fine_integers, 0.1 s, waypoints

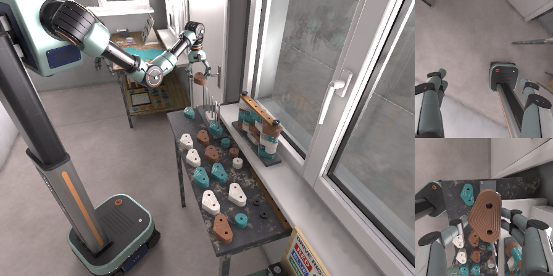R 608 -263 238, 8 -1 -100, 84 -54 7, 52, tips 0 -35 145, 12 35 146, -12 34 146. L 424 327 176, 0 0 -100, 0 -100 0, 126, tips 0 75 145, 12 -74 147, -12 -74 147. Base. Camera -295 -1039 782, 61 49 -62, 62 -78 0
60796,-26257,23847,27203,14776,1003,5192,0,-3455,14491,1152,3459,14634,-1151,3435,14617,42422,32726,17589,31410,0,3,12610,0,7514,14544,1152,-7408,14653,-1151,-7408,14653,0,0,0

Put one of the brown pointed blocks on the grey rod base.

62666,-26707,23871,27401,14848,488,3714,0,-1183,13888,1151,1748,14277,-1151,1648,14224,42377,32625,17638,31410,0,15,12610,0,7515,14544,1152,-7410,14652,-1151,-7410,14652,-33,43,9
